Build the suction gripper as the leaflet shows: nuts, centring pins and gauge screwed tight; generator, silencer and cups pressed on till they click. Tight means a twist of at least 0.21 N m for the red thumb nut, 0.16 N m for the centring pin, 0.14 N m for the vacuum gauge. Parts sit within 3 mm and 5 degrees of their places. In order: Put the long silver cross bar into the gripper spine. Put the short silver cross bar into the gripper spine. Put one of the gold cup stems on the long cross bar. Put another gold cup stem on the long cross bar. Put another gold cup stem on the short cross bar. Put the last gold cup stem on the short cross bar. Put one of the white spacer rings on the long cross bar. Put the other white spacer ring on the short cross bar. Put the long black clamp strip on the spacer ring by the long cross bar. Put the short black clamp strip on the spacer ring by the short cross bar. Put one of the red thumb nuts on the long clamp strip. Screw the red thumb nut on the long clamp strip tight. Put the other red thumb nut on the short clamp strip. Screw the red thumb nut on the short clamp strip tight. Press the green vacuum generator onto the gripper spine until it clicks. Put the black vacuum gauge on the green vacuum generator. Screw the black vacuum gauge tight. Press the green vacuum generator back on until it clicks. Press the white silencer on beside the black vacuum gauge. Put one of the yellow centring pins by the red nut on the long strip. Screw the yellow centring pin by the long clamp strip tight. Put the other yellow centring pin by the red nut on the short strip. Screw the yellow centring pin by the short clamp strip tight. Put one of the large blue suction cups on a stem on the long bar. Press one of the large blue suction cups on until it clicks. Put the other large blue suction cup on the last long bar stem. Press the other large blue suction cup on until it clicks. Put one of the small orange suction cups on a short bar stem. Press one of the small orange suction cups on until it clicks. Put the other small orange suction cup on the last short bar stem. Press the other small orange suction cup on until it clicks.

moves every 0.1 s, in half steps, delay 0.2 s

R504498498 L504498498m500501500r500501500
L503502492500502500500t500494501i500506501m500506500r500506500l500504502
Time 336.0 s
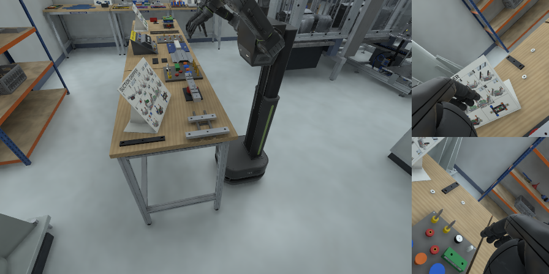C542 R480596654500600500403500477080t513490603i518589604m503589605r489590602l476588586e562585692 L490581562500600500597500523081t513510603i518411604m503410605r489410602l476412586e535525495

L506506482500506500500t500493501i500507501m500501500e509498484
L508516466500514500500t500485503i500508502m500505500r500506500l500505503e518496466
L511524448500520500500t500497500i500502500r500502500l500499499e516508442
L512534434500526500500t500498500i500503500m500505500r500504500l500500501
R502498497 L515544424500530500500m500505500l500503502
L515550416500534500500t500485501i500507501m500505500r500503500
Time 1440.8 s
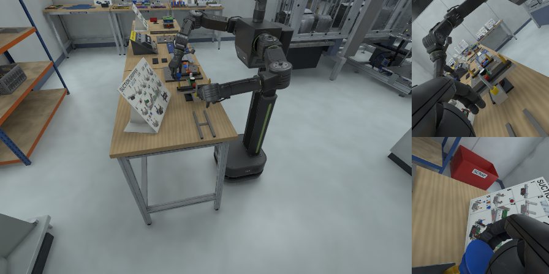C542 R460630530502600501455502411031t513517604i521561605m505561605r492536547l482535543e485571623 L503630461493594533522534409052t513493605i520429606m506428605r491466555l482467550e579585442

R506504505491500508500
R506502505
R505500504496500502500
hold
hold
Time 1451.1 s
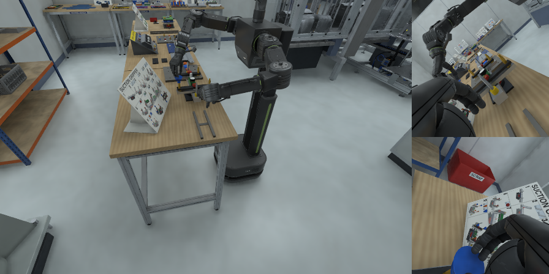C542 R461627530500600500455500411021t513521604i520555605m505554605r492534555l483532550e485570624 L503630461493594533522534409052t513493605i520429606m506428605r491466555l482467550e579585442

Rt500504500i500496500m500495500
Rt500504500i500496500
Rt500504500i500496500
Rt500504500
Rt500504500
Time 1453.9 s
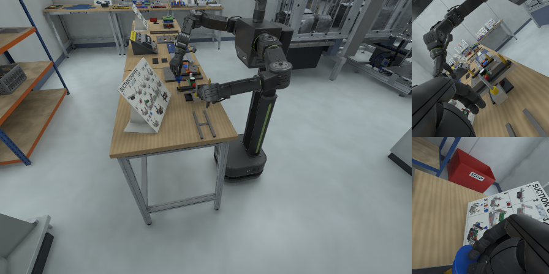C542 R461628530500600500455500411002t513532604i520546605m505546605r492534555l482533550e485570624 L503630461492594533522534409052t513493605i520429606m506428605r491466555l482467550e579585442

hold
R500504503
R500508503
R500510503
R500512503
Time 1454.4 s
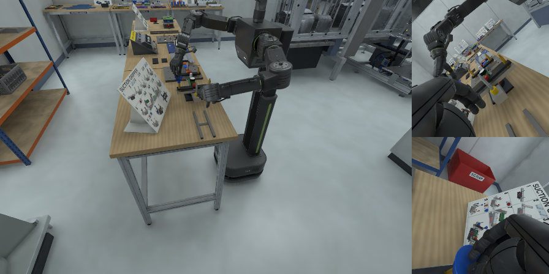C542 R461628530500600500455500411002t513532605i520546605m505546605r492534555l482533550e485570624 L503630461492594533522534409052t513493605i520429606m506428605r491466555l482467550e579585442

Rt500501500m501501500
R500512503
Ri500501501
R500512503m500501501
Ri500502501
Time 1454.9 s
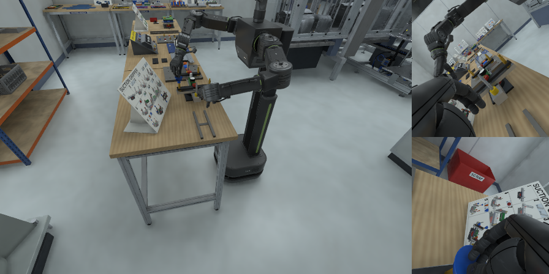C542 R461629530500600500455500411002t513532605i520546605m506546605r492534555l482533550e485571624 L503630461492594533522534409052t513493605i520429606m506428605r491466555l482467550e579585442

R500510503
R500510503
R500510503
R500512503
Ri501502500
Rm499500500
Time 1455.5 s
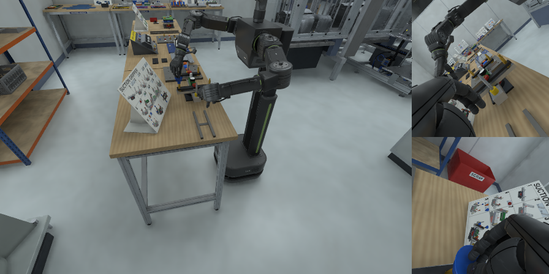C542 R461629530500600500455500411002t513532605i520546605m506547605r492534555l482533550e485571624 L503630461492594533522534409052t513493605i520429606m506428605r491466555l482467550e579585442

R500512503t500501499
R500514503
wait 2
R500512503t500504499i500499500m500499499
Rt501509497i499496499m500496498r500500498l500500498
Rt502515495i498493498m500493497
Rt502515494i498493497m500494497r500500497l501500498
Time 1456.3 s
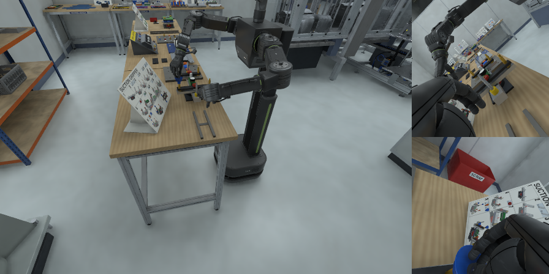C542 R461630530500600499455499411001t513532604i520546605m505546605r492534555l482533550e485571624 L503630461492594533522534409052t513493605i520429606m506428605r491466555l482467550e579585442

Rt499495502i501503501m501503502r500500502l500500501
Rr500500502
Ri501504502
R501508506
R502506504t500495501m500503501
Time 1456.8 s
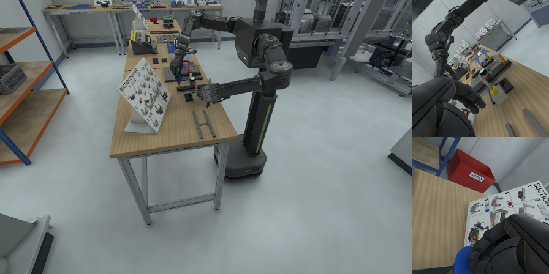C542 R461630530500600499455499411000t513536603i520545605m505545604r492534555l482533549e485571624 L503630461492594533522534409052t513493605i520429606m506428605r491466555l482467550e579585442

R502500504i501504501
R502492504t500496501
R502486504t500497501
R503478502t500499501
R503478502t500501500i500499500m500499500
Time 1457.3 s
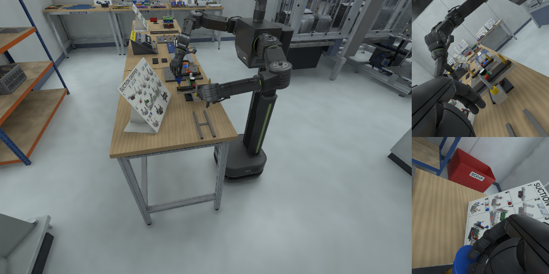C542 R461629530500600500455500411005t513530605i521549606m505547605r492534555l482533550e485571624 L502631461493594533522534409052t513493605i520429606m506428605r491466555l482467550e579585442

Ri499498500
hold
Rt500501500
Ri500499499
hold
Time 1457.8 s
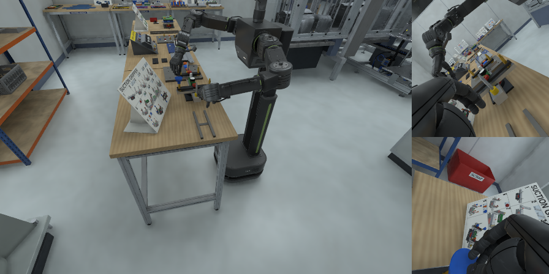C542 R461626530500600500455500411003t513531605i520547606m505547605r492534555l482533550e485570624 L503630461492594533522534409052t513493605i520429606m506428605r491466555l482467550e579585442

R503496510t500495500i500505500m500505500
R502490521t500490500i500511500m500511500
R497482540502502501500t500484500i500516500m500516500
R494478561502504501500t500482500i500518500m500518500
R492478581500506500500t500481500i500518500m500518500e513486570
R490484597500506500500t500483500i500516500m500516500e518490583
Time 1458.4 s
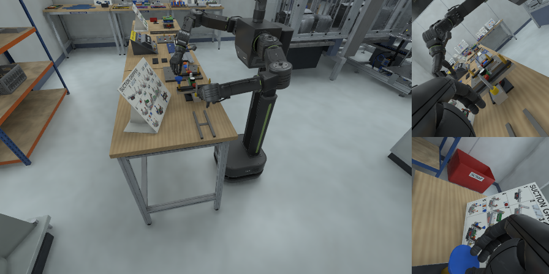C542 R461625534500600500454500411025t513521605i520559605m505559605r492534555l482533550e485569630 L503630461493594533522534409052t513493605i520429606m506428605r491466555l482467550e579585442

R491490608500506500500e523496592
R492496614500506500500t500494499e528504596
R494498618e534508598
R494500618501504498500e541510596
R494500618501504498500e544512591
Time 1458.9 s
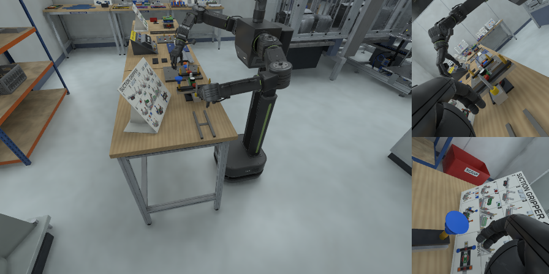C542 R458622555499600500451499413063t513501605i520577605m506577605r492534555l482533550e491568650 L503630461492594533522534409052t513493605i520429606m506428605r491466555l482467550e579585442

R494500618501504498500
R495500616501504498500
R495504616501504498500
R495508616501504498500
R495514616501504498500
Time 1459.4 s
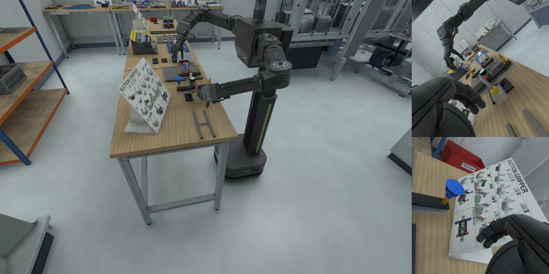C542 R457622580499600500448499415064t512501604i520577605m506578605r492534555l482533550e502571669 L503630461492594533522534409052t513493605i520429606m506428605r491466555l482467550e579585442

R498518616500504500500
R498522613502504501500
R499526612502504501500
R501530608503504500500
R504530608501504498500
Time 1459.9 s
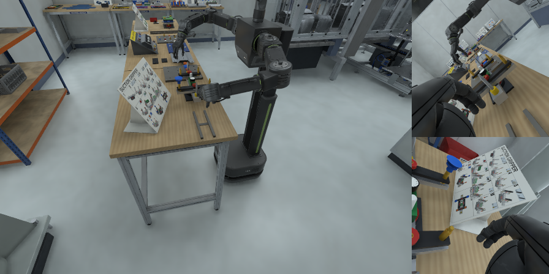C542 R456625604499600499446499416064t512501604i520577605m506578605r492534555l482533550e516577683 L503630461492594533522534409052t513493605i520429606m506428605r491466555l482467550e579585442

R510532607501504498500
R511536608500504500500
R516540609500504500500
R518548609500504500500
R519556604
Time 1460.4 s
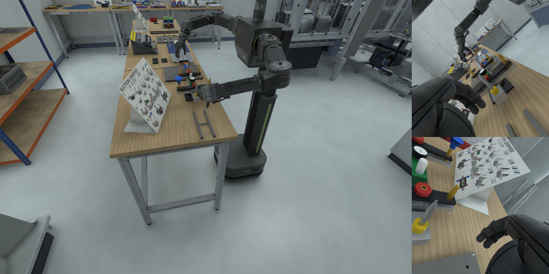C542 R457633628500600500443499418064t512501604i520577605m506578605r492534555l482533550e531581691 L503630461493594533522534409052t513493605i520429606m506428605r491466555l482467550e579585442

R520564597503504500500
R520570587e534514511
R516572575
R511572558500502500500
R506564542
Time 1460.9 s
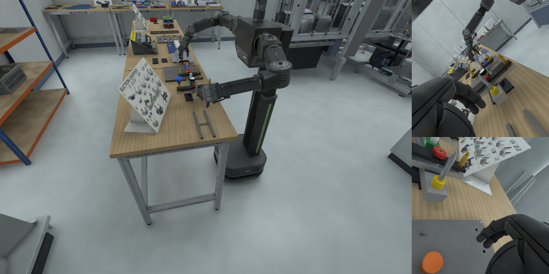C542 R461646649500600500441500419064t512501604i520577605m506578605r492534555l482533550e540584695 L503630461493594533522534409052t513493605i520429606m506428605r491466555l482467550e579585442

R504554525
R502538514
hold
hold
hold
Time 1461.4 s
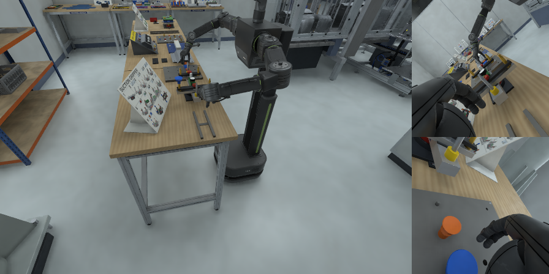C542 R462658656500600500441500420064t512501604i520577605m506578605r492534555l482533550e539585694 L502630461493594533522534409052t513493605i520429606m506428605r491466555l482467550e579585442

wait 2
R502500501
hold
R503502500
R501504498
R501510498
R501516498
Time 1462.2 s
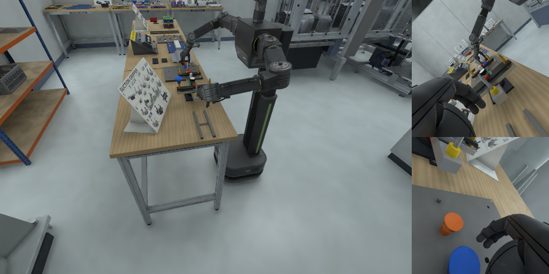C542 R462659656500600500441500420064t512501604i520577605m506578605r492534555l482533550e539585694 L503630461493594533522534409052t513493605i520429606m506428605r491466555l482467550e579585442

R501522498
R502524497
R502524497
R502522497
R501516498
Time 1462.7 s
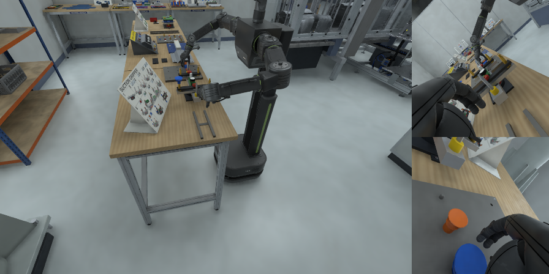C542 R462664656500600500441500420064t512501604i520577605m506578605r492534555l482533550e537586694 L503630461493594533522534409052t513493605i520429606m506428605r491466555l482467550e579585442

R502512501
hold
R503502500
hold
hold
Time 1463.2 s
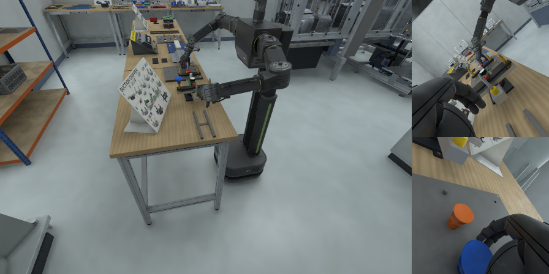C542 R462666656500600500441500420064t512501604i520577605m506578605r492534555l482533550e536586693 L503630461493594533522534409052t513493605i520429606m506428605r491466555l482467550e579585442

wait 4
R504500498
hold
hold
R502498501
hold
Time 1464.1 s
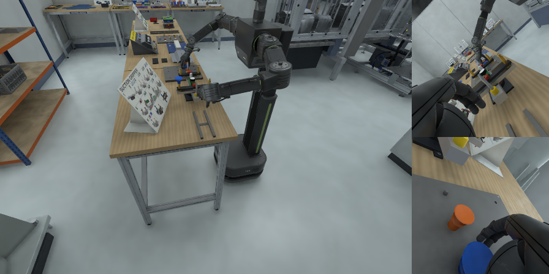C542 R462666655500600500441500420064t512501604i520577605m506578605r492534555l482533550e536586693 L503630461493594533522534409052t513493605i520429606m506428605r491466555l482467550e579585442

hold
Rt500507500i500495500m500495500
hold
R502500501i500495500m500495500
Rt500506500i500495500m500495500
Rt500505500i500495500m500495500
R502498501t500505500i500495500m500495500
Rt500504500i500495500m500495500
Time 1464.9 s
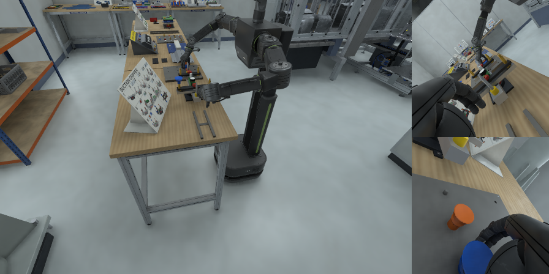C542 R462666655500600500441500420047t513510604i520570605m505570605r492534555l482533550e536586693 L503630461493594533522534409052t513493605i520429606m506428605r491466555l482467550e579585442

Rt500504500i500495500m500495500
Rt500504500i500495500m500495500
Rt500504500i500495500m500495500
Rt500501500i500495500m500495500
Ri500499500m500499500
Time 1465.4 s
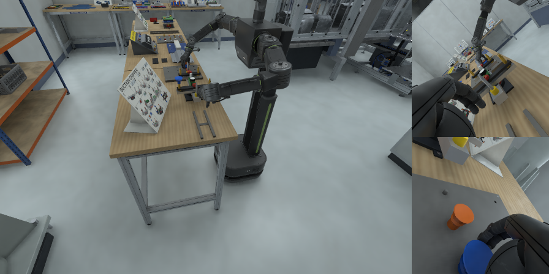C542 R462666656500600500441500420036t513514604i520563605m505563606r492534555l482533550e536586693 L503630461493594533522534409052t513493605i520429606m506428605r491466555l482467550e579585442

Rt501507499i500497499m500497499
Rt501514498i499495499m500495498r500500498l500500498
Rt501516497i499493498m500493497l501500498
Ri499493499r500500497
Rt501515497i499492499m500492498l501501498
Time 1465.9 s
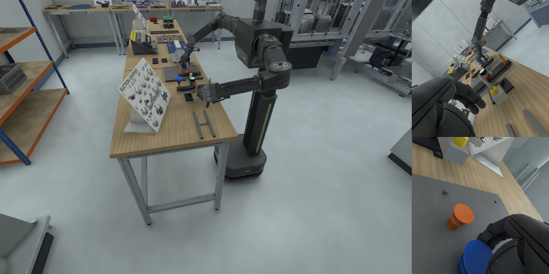C542 R462666656500600500441500420033t513516604i520562605m505561605r492534553l482533548e536586693 L503630461493594533522534409052t513493605i520429606m506428605r491466555l482467550e579585442

Ri499492499r500500498l500500498
Rr500500498
Rr500500498l500500498
hold
Rr500500498l500501498
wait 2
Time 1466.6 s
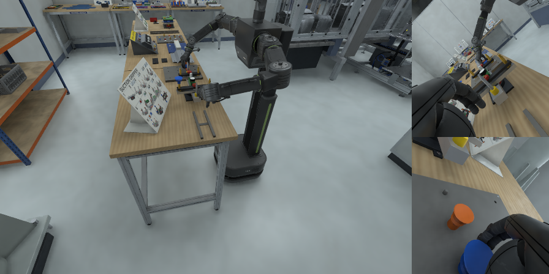C542 R462666656500600500441500420032t513516604i520562605m506561605r492533549l482534544e536586693 L503630461493594533522534409052t513493605i520429606m506428605r491466555l482467550e579585442

Rr500501499l500501499
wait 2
R503496500
R503494500r499501499
R503492500
R502490501
R502486501
R502480501
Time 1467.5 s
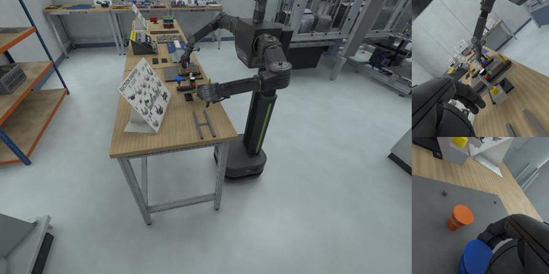C542 R462666655500600500441500420032t513516604i520562605m506561605r491535547l482535543e536586693 L503630461493594533522534409052t513493605i520429606m506428605r491466555l482467550e579585442

R503474500
R503470500
R503468500
R503466500
R503468500
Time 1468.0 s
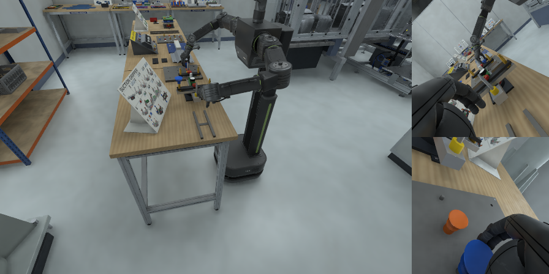C542 R462661655500600500441500420032t513516604i520562605m506561605r491535547l482535543e538585694 L503630461493594533522534409052t513493605i520429606m506428605r491466555l482467550e579585442

R500472500
R500482500
hold
hold
hold
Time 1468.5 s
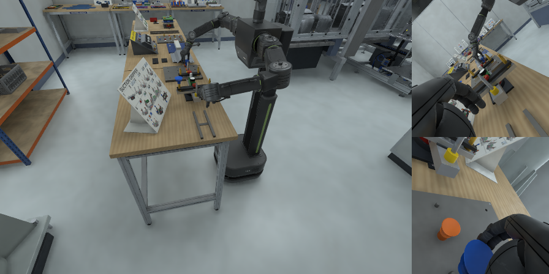C542 R462655655500600500441500420032t513516604i520562605m506561605r491535547l482535543e540585695 L503630461493594533522534409052t513493605i520429606m506428605r491466555l482467550e579585442

R503482500
R503464500500498500500
R505442496
R507426490500496500500
R510414480500494500500
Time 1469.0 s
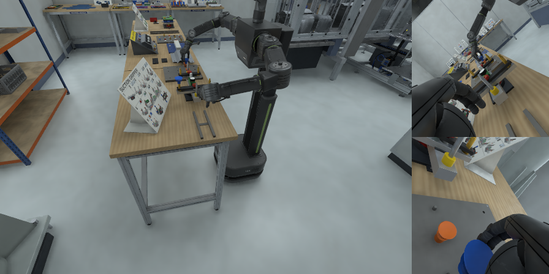C542 R462650655500600500441500419032t513516604i520562605m506561605r491535547l482535543e541584695 L503630461493594533522534409052t513493605i520429606m506428605r491466555l482467550e579585442

R514410468500490500500
R520414447500486500500
R524418428500484500500
R528428413498484499500
R530438403498482499500
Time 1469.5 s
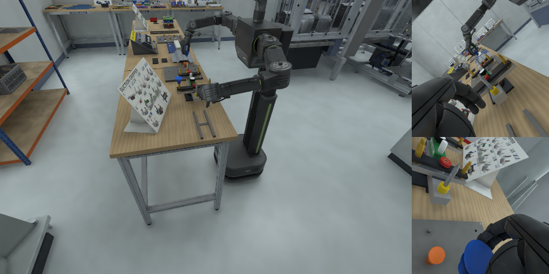C542 R465632647499600500447500415032t513516604i520562605m506561605r491535547l482535543e544583696 L503630461493594533522534409052t513493605i520429606m506428605r491466555l482467550e579585442

R532454401498482499500
R533468402500480500500
R533480402498480499500
R536486399498480499500
R535490396498482499500
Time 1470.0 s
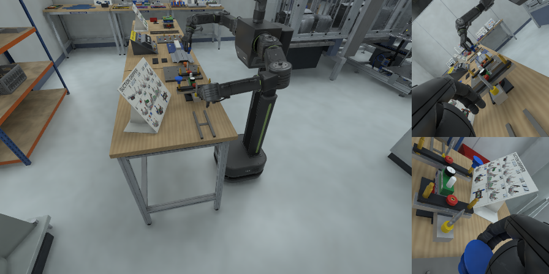C542 R471622626500600501459500409032t513516604i520561605m506561605r491535547l482535543e537582694 L503630461493594533522534409052t513493605i520429606m506428605r491466555l482467550e579585442

R536492395500482500500e438488473 Le498500499
R536494395500484500500e434486468
R535494396497486500500e432484461
R534496395497488500500e428486456
R532498394497490500500
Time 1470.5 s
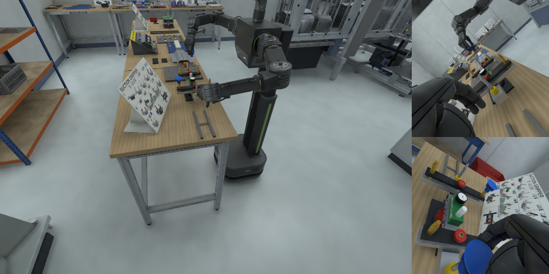C542 R478621603500600501471501404032t513516604i520561605m506561605r491535547l482535543e523580688 L503630461493594533522534409052t513493605i520429606m506428605r491466555l482467550e579585442

R534498395500492500500
R536498395500494500500
R541498396497494500500
R544498398497496500500e430484423
R548500399e432482417
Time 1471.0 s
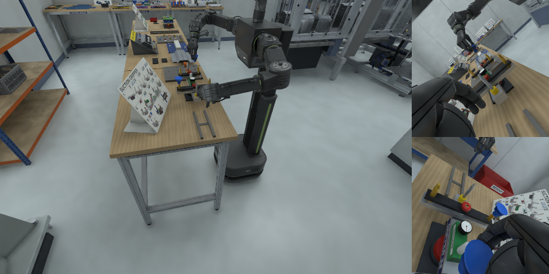C542 R485621580500600501477501403032t513517604i520561605m505561605r491535547l482535543e506577675 L503630461493594533522534409052t513493605i520429606m506428605r491466555l482467550e579585442

R553502402496498502500e439484412
R559502404493500502500
R566504409491500506500
R571504416489500504500
R570508423
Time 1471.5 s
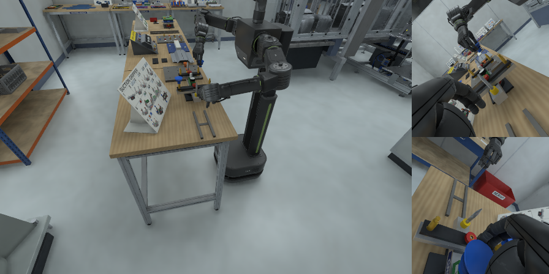C542 R496621558499600499478498402032t513517604i520561605m505561605r491535547l482535543e493574656 L503630461493594533522534409052t513493605i520429606m506428605r491466555l482467550e579586442

R561522436493500502500
R548536449
R535542464
R525538476
R514524488
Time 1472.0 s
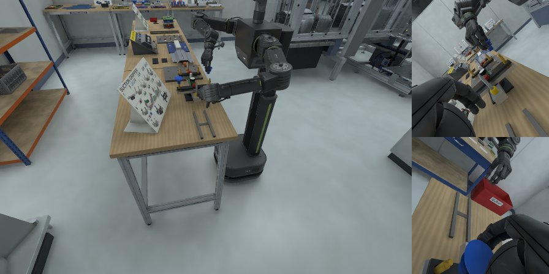C542 R508627544497600495478494403032t513517604i520561605m505561605r491535547l482535543e486578639 L503630461493594533522534409052t513493605i520429606m506428605r491466555l482467550e579586442

hold
hold
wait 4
R501500506
hold
hold
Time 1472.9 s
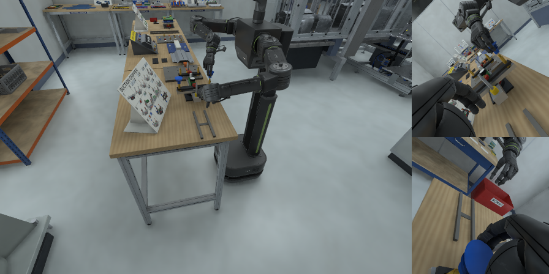C542 R510630542497600494478494403032t513517604i520561605m505561605r491535547l482535543e485581636 L503630461493594533522534409052t513493605i520429606m506428605r491466555l482467550e579586442

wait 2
R500500503
R499502502
hold
R500504503
R502504504
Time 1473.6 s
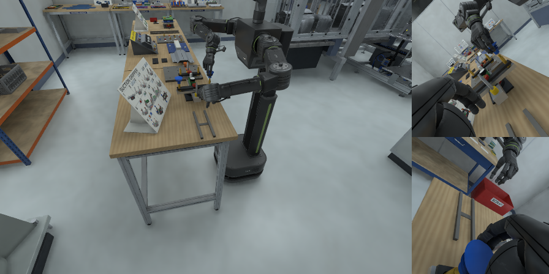C542 R509630542497600494478494403032t513517604i520561605m505561605r491535547l482535543e486581637 L503630461493594533522534409052t513493605i520429606m506428605r491466555l482467550e579586442

R502506504
hold
hold
hold
hold
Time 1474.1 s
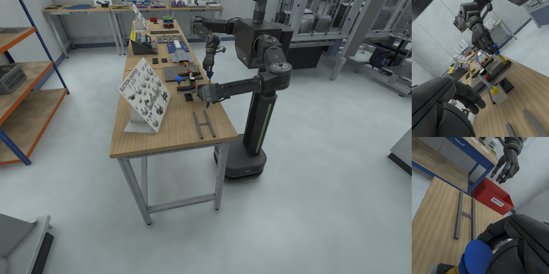C542 R509631542497600494478494403032t513517604i520561605m505561605r491535547l482535543e486582637 L503630461493594533522534409052t513493605i520429606m506428605r491466555l482467550e579586442

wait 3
R503500502
hold
R503502502
R502502501
R502504501
hold
R502504501
hold
R503504502
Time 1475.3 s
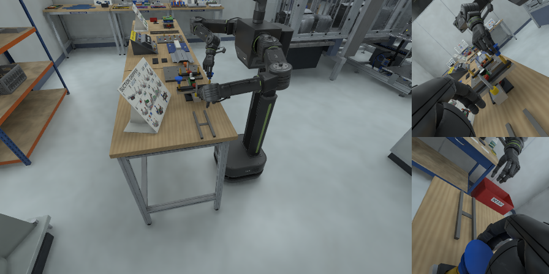C542 R509632542497600494478494403032t513517604i520561605m505561605r491535547l482535543e485582637 L503630461493594533522534409052t513493605i520429606m506428605r491466555l482467550e579586442

R502504504
R502506504
R502506504
R500498503
hold
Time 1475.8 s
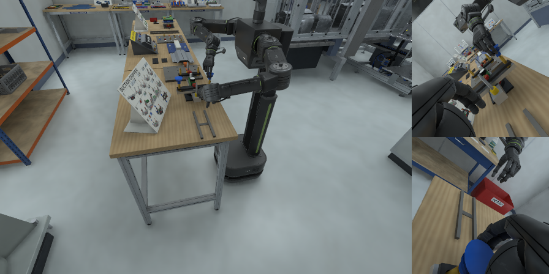C542 R509633542497600494478494403031t513517604i520561605m505561605r491535547l482535543e485583637 L503630461492594533522534409052t513493605i520429606m506428605r491466555l482467550e579586442

R502498501
R503498502
hold
hold
Ri499492498r500501499
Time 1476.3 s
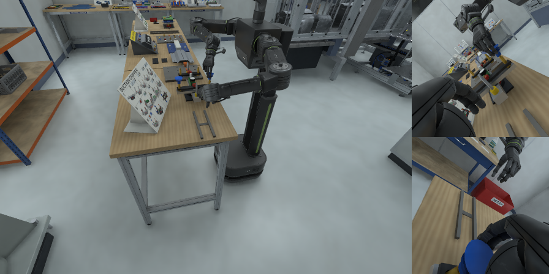C542 R509633542497600494478494403031t513517604i520561605m505561605r491535547l482535543e485583637 L503630461493594533522534409052t513493605i520429606m506428605r491466555l482467550e579586442

R503500502t502520495i499489497m499490497
R503502502t502521495
R503504502
R500506503
R500506503
R500504503
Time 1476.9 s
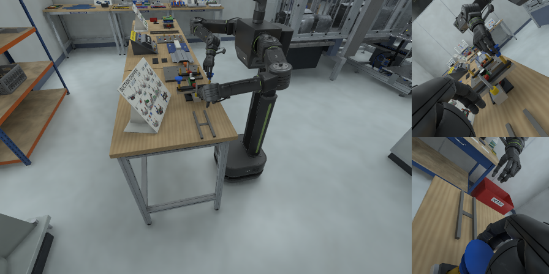C542 R509633542497600494478494403030t512517604i520560605m504560605r491536547l482535543e485583636 L503630461492594533522534409052t513493605i520429606m506428605r491466555l482467550e579586442

hold
hold
hold
R502504501
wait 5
R500500503t502514497i499493499m500494498
Rt500503500i500498500m500499500
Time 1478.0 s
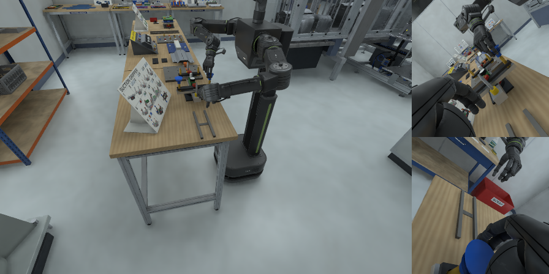C542 R509634542497600494478494403033t512516604i521561605m504561605r491536547l482535543e485584636 L503630461493594533522534409052t513493605i520429606m506428605r491466555l482467550e579586442

Rt500499500i500501500m500501500
Rt500499500i500501500m500501500
Rt500498500i500502500m500502500
Rt500498500i500502500m500503500
Rt500493500i500507500m500508500r500500501l500500501
Rt500489500i500512500m500513500r500498505l501498503
Ri499511500r500499504l500499503
Rm501507500r500498504l501498504
R502496504r500499504l500499503
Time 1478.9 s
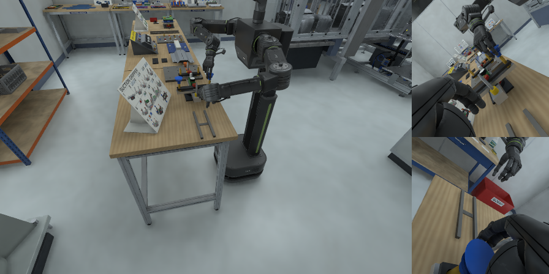C542 R509634542497600494478494403055t512506604i521573605m505573605r491534550l482534545e485584637 L503630461492594533522534409052t513493605i520429606m506428605r491466555l482467550e579586442

R502492504r500499504l500499503
R501484506501500498500r500501503
R501478506504500498500r500500502l500500502
R500472507505500496500r500500501
R499470504508500496500
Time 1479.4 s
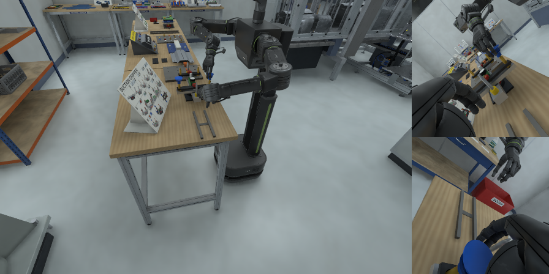C542 R509632542497600495478495403060t512503604i520575605m505576605r492534555l482533549e486582637 L503630461493594533522534409052t513493605i520429606m506428605r491466555l482467550e579586442

R499472504
R502478504504500498500
hold
R502494504501500498500
hold
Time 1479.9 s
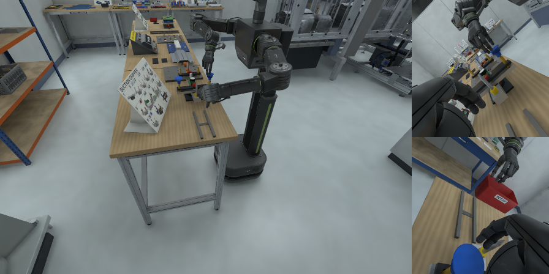C542 R509627543499600499478499402060t512503604i520575605m505576605r492534555l482533550e486578636 L503630461493594533522534409052t513493605i520429606m506428605r491466555l482467550e579586442

hold
hold
Rt501505500i500495500m500496500
Rt501506500i500494500m500495500
Rt500506500i500494500m500495500
Rt500506500i500494500m500495500
